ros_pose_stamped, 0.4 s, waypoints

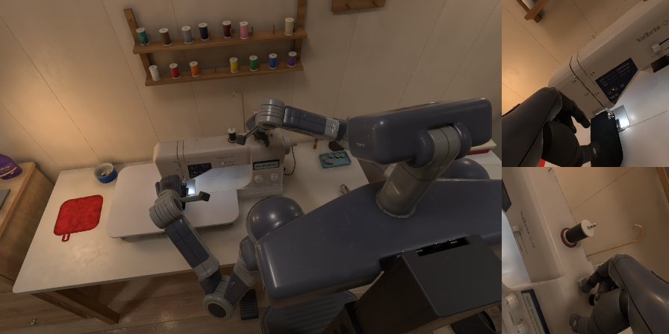R 494 139 1057, 7 -28 -96, 92 40 -5, 21, tips 15 21 124, 15 70 125, 6 43 74, -10 40 66, -21 39 60. L 400 454 973, 31 2 -95, -95 -6 -31, 12, tips 15 -28 125, 15 -66 126, 6 -44 74, -10 -40 66, -22 -39 60. Base. Camera -184 306 1749, 63 -11 -77, -22 -97 -4
right_pose: {position: {x: 0.4945, y: 0.1395, z: 1.0569}, orientation: {x: 0.540, y: 0.828, z: -0.101, w: 0.108}}
right_gripper: {position: 0.0206}
right_thumb: {thumb_x: 0.0154, thumb_y: 0.0212, thumb_z: 0.1244}
right_index: {index_x: 0.0145, index_y: 0.0700, index_z: 0.1250}
right_middle: {middle_x: 0.0062, middle_y: 0.0435, middle_z: 0.0742}
right_ring: {ring_x: -0.0100, ring_y: 0.0403, ring_z: 0.0657}
right_little: {little_x: -0.0215, little_y: 0.0387, little_z: 0.0600}
left_pose: {position: {x: 0.4002, y: 0.4537, z: 0.9729}, orientation: {x: -0.719, y: 0.677, z: -0.107, w: 0.115}}
left_gripper: {position: 0.0123}
left_thumb: {thumb_x: 0.0155, thumb_y: -0.0277, thumb_z: 0.1247}
left_index: {index_x: 0.0154, index_y: -0.0662, index_z: 0.1259}
left_middle: {middle_x: 0.0064, middle_y: -0.0437, middle_z: 0.0741}
left_ring: {ring_x: -0.0100, ring_y: -0.0400, ring_z: 0.0660}
left_little: {little_x: -0.0216, little_y: -0.0391, little_z: 0.0599}
base: {forward: 0.0000, left: 0.0000, turn_left: 0.000}

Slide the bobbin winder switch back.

right_pose: {position: {x: 0.4932, y: 0.1391, z: 1.0563}, orientation: {x: 0.537, y: 0.831, z: -0.101, w: 0.107}}
right_gripper: {position: 0.0226}
right_thumb: {thumb_x: 0.0157, thumb_y: 0.0218, thumb_z: 0.1240}
right_index: {index_x: 0.0157, index_y: 0.0737, index_z: 0.1257}
right_middle: {middle_x: 0.0061, middle_y: 0.0436, middle_z: 0.0741}
right_ring: {ring_x: -0.0101, ring_y: 0.0404, ring_z: 0.0655}
right_little: {little_x: -0.0213, little_y: 0.0387, little_z: 0.0600}
left_pose: {position: {x: 0.4007, y: 0.4542, z: 0.9727}, orientation: {x: -0.719, y: 0.677, z: -0.107, w: 0.115}}
left_gripper: {position: 0.0126}
left_thumb: {thumb_x: 0.0156, thumb_y: -0.0283, thumb_z: 0.1246}
left_index: {index_x: 0.0153, index_y: -0.0660, index_z: 0.1259}
left_middle: {middle_x: 0.0064, middle_y: -0.0438, middle_z: 0.0736}
left_ring: {ring_x: -0.0100, ring_y: -0.0397, ring_z: 0.0658}
left_little: {little_x: -0.0215, little_y: -0.0391, little_z: 0.0600}
base: {forward: -0.0002, left: 0.0001, turn_left: 0.001}
